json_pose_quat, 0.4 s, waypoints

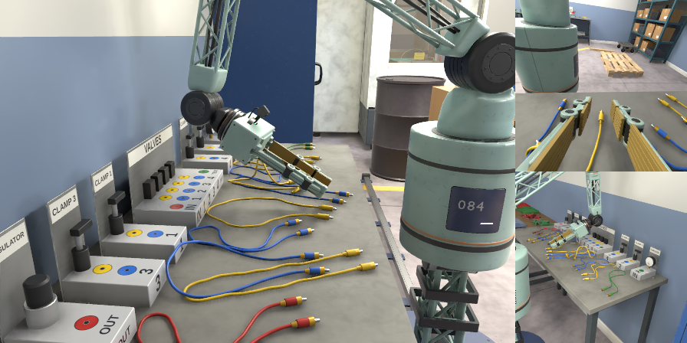R 220 -387 914, 15 86 -50, 98 -18 -1, 43. Camera 1160 -372 1249, -94 -16 -31, -16 99 -1
{"arm": {"position": [0.220, -0.387, 0.914], "rotation": [0.324, -0.664, -0.554, -0.383], "gripper": 0.043}}

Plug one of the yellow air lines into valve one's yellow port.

{"arm": {"position": [0.227, -0.385, 0.875], "rotation": [0.322, -0.663, -0.559, -0.380], "gripper": 0.025}}
